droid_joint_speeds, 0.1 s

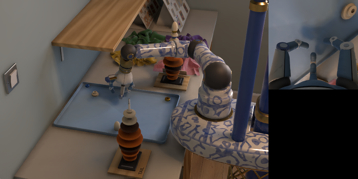R joints 72 99 91 106 -107 86 104, 536 -162 33, 20 -4 -98, 33 -94 10, 40, tips 0 -22 132, 35 20 144, -19 11 132. Torso joints 518. Base. Camera -99 1492 1184, 27 -80 -54, -95 -32 -1

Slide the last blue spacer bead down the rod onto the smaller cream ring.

[-0.27, 0.02, 0.06, -0.61, 0.00, -0.08, -0.33, 0.71, 0.000, 0.000, 0.000, 0.000, 0.000, 0.000, 0.000, 0.000, 0.000, 0.014, 0.000, 0.000, 0.00]
